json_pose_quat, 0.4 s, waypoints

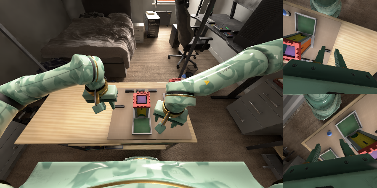R 288 -105 169, 0 0 -100, 39 92 0, 62. L 347 149 207, 0 0 -100, -6 100 0, 30. Base. Head 0 53. Camera 133 0 586, 60 0 -80, 0 -100 0
{"right": {"position": [0.288, -0.105, 0.169], "rotation": [0.001, 0.200, 0.980, 0.002], "gripper": 0.062}, "left": {"position": [0.347, 0.149, 0.207], "rotation": [0.001, -0.028, 1.000, -0.002], "gripper": 0.030}, "base": [0.000, 0.000, 0.000], "head": [-0.001, 0.924]}

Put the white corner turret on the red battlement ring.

{"right": {"position": [0.288, -0.107, 0.081], "rotation": [0.000, -0.003, 1.000, 0.001], "gripper": 0.046}, "head": [0.001, 0.924]}
